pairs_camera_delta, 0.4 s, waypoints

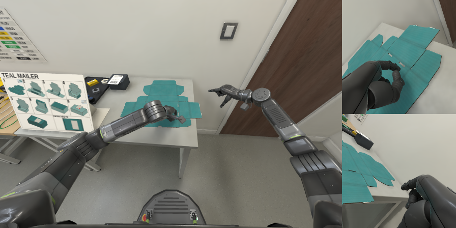R 271 -95 691, -37 28 88, -60 -80 1, 72, tips 15 -12 123, 15 106 124, 6 44 75, -10 40 67, -21 39 59. L -6 43 635, 1 63 77, -35 73 -59, 0, tips 33 -78 95, 29 -109 122, 6 -40 64, -10 -38 59, -22 -37 55. Base. Camera 1383, 0 -67 -75

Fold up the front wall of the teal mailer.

R: position x=+0 y=+0 z=+0 grip=-1 thumb thumb_x=+0 thumb_y=+0 thumb_z=+0 index index_x=+0 index_y=+0 index_z=+0 middle middle_x=+0 middle_y=+0 middle_z=+0 ring ring_x=+0 ring_y=+0 ring_z=+0 little little_x=+0 little_y=+0 little_z=+0 | L: position x=-40 y=-40 z=+47 rotation rx=+8.6 ry=+2.7 rz=-2.4 thumb thumb_x=+0 thumb_y=+0 thumb_z=+0 index index_x=+0 index_y=+1 index_z=+0 middle middle_x=+0 middle_y=+0 middle_z=+0 ring ring_x=+0 ring_y=+0 ring_z=+0 little little_x=+0 little_y=+0 little_z=+0 | base forward=+0 left=+0 turn_left=+0.0
